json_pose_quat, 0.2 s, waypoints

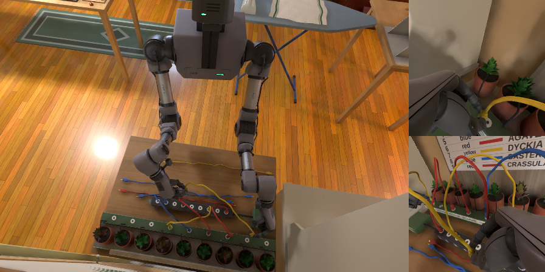R 560 -80 146, -21 66 -72, 97 8 -21, 0, tips 9 38 124, 21 55 126, 5 45 63, -12 43 56, -28 40 50. L 719 219 99, 44 -53 -73, -59 -78 21, 0, tips 15 -35 124, 21 -55 125, 5 -44 63, -12 -43 56, -28 -41 51. Base. Camera 852 -20 1158, -48 2 -87, -3 100 3
{"right": {"position": [0.560, -0.080, 0.146], "rotation": [0.331, -0.657, -0.656, -0.169], "gripper": 0.000, "thumb": [0.009, 0.038, 0.124], "index": [0.021, 0.055, 0.126], "middle": [0.005, 0.045, 0.063], "ring": [-0.012, 0.043, 0.056], "little": [-0.028, 0.040, 0.050]}, "left": {"position": [0.719, 0.219, 0.099], "rotation": [0.207, 0.892, -0.258, 0.307], "gripper": 0.000, "thumb": [0.015, -0.035, 0.124], "index": [0.021, -0.055, 0.125], "middle": [0.005, -0.044, 0.063], "ring": [-0.012, -0.043, 0.056], "little": [-0.028, -0.041, 0.051]}, "base": [0.000, 0.000, 0.000]}

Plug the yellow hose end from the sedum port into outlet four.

{"right": {"thumb": [0.020, 0.062, 0.114], "index": [0.019, 0.032, 0.114], "little": [-0.027, 0.040, 0.051]}, "left": {"position": [0.724, 0.215, 0.097], "rotation": [0.206, 0.891, -0.254, 0.314], "thumb": [0.020, -0.057, 0.116], "index": [0.019, -0.033, 0.115]}}
